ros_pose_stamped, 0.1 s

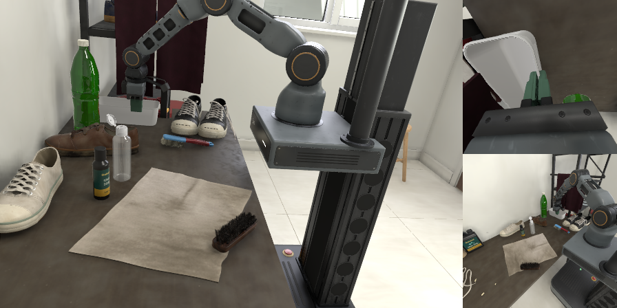R 562 -249 70, 0 -13 -99, 2 99 -13, 2. Camera 427 1039 498, -16 -90 -41, -99 12 12
pose: {position: {x: 0.5623, y: -0.2487, z: 0.0704}, orientation: {x: 0.011, y: 0.998, z: -0.063, w: 0.002}}
gripper: {position: 0.0020}

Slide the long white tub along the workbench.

pose: {position: {x: 0.5644, y: -0.2385, z: 0.0713}, orientation: {x: 0.043, y: 0.997, z: -0.063, w: 0.000}}
gripper: {position: 0.0000}
